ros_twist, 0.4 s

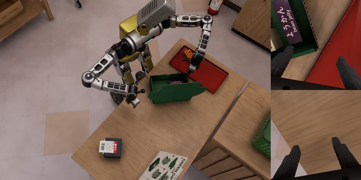R 336 -335 871, 0 0 -100, 100 0 0, 60. L 418 158 916, -9 -9 -99, -45 89 -4, 83. Base. Camera 817 -807 2448, -31 32 -90, 65 76 5

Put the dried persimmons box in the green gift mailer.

right_twist: {linear: {x: 0.000, y: 0.000, z: 0.000}, angular: {x: 0.00, y: 0.00, z: 0.00}}
right_gripper: {position: 0.060}
left_twist: {linear: {x: -0.125, y: 0.194, z: 0.000}, angular: {x: 0.06, y: -0.14, z: -0.84}}
left_gripper: {position: 0.083}
cmd_vel: {linear: {x: 0.000, y: 0.000}, angular: {z: 0.000}}
